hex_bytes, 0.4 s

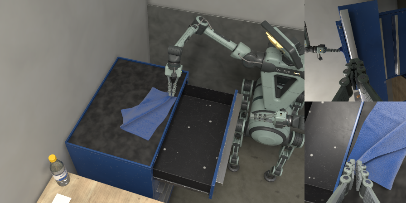R 58 1318 1209, -8 95 -30, -97 0 25, 3. L 492 1407 1102, -93 18 32, 17 98 -6, 0. Camera 1535, -3 75 66, 100 4 0

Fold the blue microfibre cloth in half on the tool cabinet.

7C078B8F28007E47D9CBE800800800800800800FFF
